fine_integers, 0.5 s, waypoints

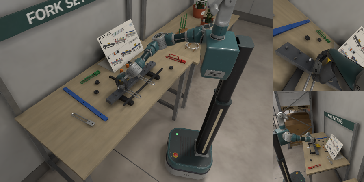R 594 35 77, 0 0 -100, 90 -43 0, 48, tips 15 14 125, 24 77 126, 7 77 126, -10 42 56, -22 42 51. Base. Camera 289 1056 1074, 14 -70 -70, -98 -19 0
59427,3471,7697,-26545,-16777,57,4775,1520,1444,12456,2384,7718,12574,706,7720,12569,-997,4244,5610,-2192,4224,5083,0,0,0

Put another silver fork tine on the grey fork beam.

59397,3481,7678,-26541,-16782,62,6720,1522,584,12459,2388,8733,12579,612,8742,12573,-993,3937,6064,-2075,3978,5720,11,4,2
